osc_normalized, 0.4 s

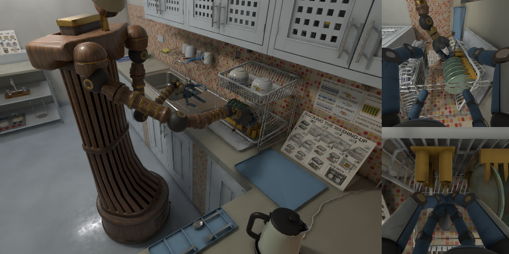R 885 274 137, 59 62 -53, -26 76 60, 8, tips 0 -14 179, 13 0 179, 0 14 179, -14 0 179. L 472 405 210, 84 -54 -10, -44 -56 -70, 129, tips 0 74 179, 74 0 179, 0 -75 179, -74 0 179. Base. Camera 799 -1179 980, -20 82 -54, 97 24 0

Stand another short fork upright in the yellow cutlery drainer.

[0.031, 0.033, 0.003, -0.002, 0.003, 0.003, 0.92, 0.000, 0.000, 0.000, 0.000, 0.000, 0.000, 0.000, 0.000, 0.000, 0.000, 0.000, 0.000, 0.000, 0.000, 0.000, 0.000, 0.000, 0.000, -0.33, 0.000, 0.000, 0.000, 0.000, 0.000, 0.000, 0.000, 0.000, 0.000, 0.000, 0.000, 0.000, 0.000, 0.000, 0.000]
